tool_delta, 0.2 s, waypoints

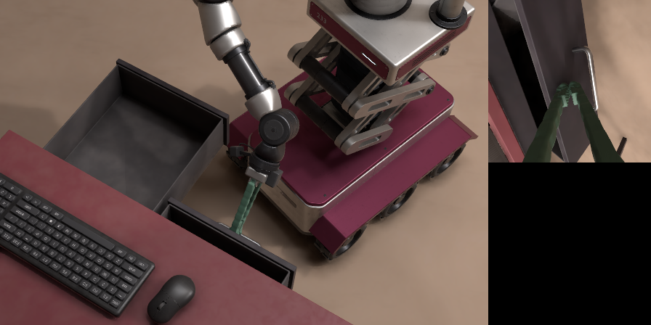R 10 1573 767, -35 74 -57, 38 67 64, 0. Camera 2198, 2 86 51, 100 -2 0

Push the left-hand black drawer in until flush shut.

R500488511500500500501
